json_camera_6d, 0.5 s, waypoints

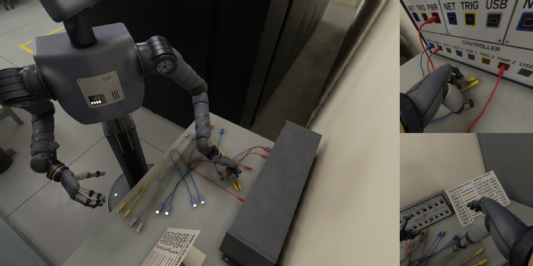R -353 190 785, 85 17 49, 31 60 -74, 96, tips 15 -12 123, 21 106 124, 4 106 125, -13 107 122, -28 104 102. L 144 224 1037, 10 93 36, -97 17 -18, 12, tips 17 -28 106, 17 -67 108, 6 -44 74, -10 -40 66, -22 -39 59. Base. Camera 979, 3 -64 -77
{"right": {"position": [-0.353, 0.190, 0.785], "rotation": [0.417, -0.783, -0.461, 0.310, 0.600, -0.738], "gripper": 0.096, "thumb": [0.015, -0.012, 0.123], "index": [0.021, 0.106, 0.124], "middle": [0.004, 0.106, 0.125], "ring": [-0.013, 0.107, 0.122], "little": [-0.028, 0.104, 0.102]}, "left": {"position": [0.144, 0.224, 1.037], "rotation": [0.231, 0.329, -0.916, -0.968, 0.174, -0.181], "gripper": 0.012, "thumb": [0.017, -0.028, 0.106], "index": [0.017, -0.067, 0.108], "middle": [0.006, -0.044, 0.074], "ring": [-0.010, -0.040, 0.066], "little": [-0.022, -0.039, 0.059]}, "base": [0.000, 0.000, 0.000]}

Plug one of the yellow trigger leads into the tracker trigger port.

{"right": {"position": [-0.353, 0.190, 0.785], "rotation": [0.418, -0.783, -0.461, 0.310, 0.600, -0.738], "gripper": 0.096, "thumb": [0.015, -0.012, 0.123], "index": [0.021, 0.106, 0.124], "middle": [0.004, 0.106, 0.125], "ring": [-0.013, 0.107, 0.122], "little": [-0.028, 0.104, 0.102]}, "left": {"position": [0.172, 0.263, 1.053], "rotation": [0.384, 0.411, -0.827, -0.870, 0.462, -0.175], "gripper": 0.012, "thumb": [0.017, -0.028, 0.106], "index": [0.017, -0.066, 0.108], "middle": [0.006, -0.044, 0.073], "ring": [-0.010, -0.040, 0.066], "little": [-0.021, -0.039, 0.059]}, "base": [0.000, 0.000, 0.000]}
